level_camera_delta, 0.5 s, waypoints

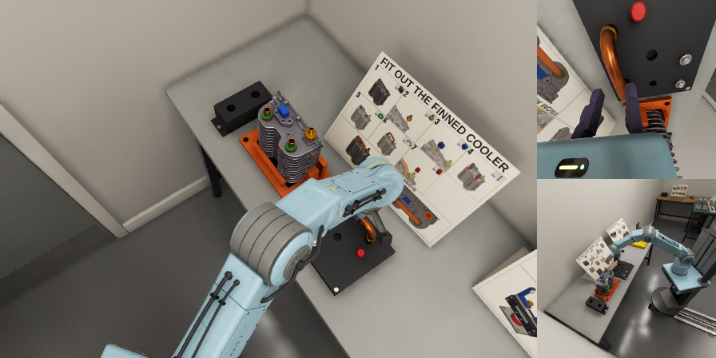R 221 970 348, 0 100 0, -83 0 -55, 33. Base. Camera 1081, 0 91 42, 100 0 0

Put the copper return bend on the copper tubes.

R502530502500500500500 B500500500
